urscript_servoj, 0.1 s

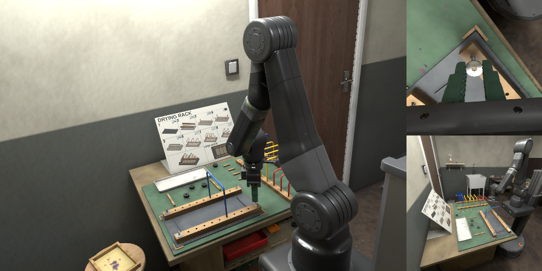R joints -9 30 118 0 33 -45, 384 -11 81, -1 0 -100, -82 58 1, 20. Torso joints 459. Base. Camera -362 469 690, 86 -35 -37, -41 -91 -10
servoj([-0.1649, 0.5199, 2.0626, 0.0055, 0.5673, -0.7929])
rq_move(210)
set_torso([0.459])
set_base([0.000, 0.000, 0.0000])

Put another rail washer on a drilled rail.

servoj([-0.1609, 0.5357, 2.0654, 0.0097, 0.5450, -0.8008])
rq_move(232)
set_base([0.000, 0.000, 0.0003])
